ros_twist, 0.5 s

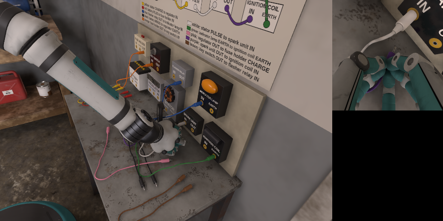R 632 -378 28, 70 3 -72, -20 -95 -23, 6, tips 0 -12 146, 9 -4 144, 7 8 146, -4 10 145, -10 -5 145. Base. Camera 216 -711 553, 59 55 -59, 71 -70 5

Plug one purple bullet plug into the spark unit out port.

twist: {linear: {x: -0.024, y: -0.006, z: 0.008}, angular: {x: 0.00, y: 0.00, z: 0.00}}
gripper: {position: 0.000}
thumb: {thumb_x: 0.000, thumb_y: 0.000, thumb_z: 0.000}
index: {index_x: 0.000, index_y: 0.000, index_z: 0.000}
middle: {middle_x: 0.000, middle_y: 0.000, middle_z: 0.000}
ring: {ring_x: 0.000, ring_y: 0.000, ring_z: 0.000}
little: {little_x: 0.000, little_y: 0.000, little_z: 0.000}
cmd_vel: {linear: {x: 0.000, y: 0.000}, angular: {z: 0.000}}
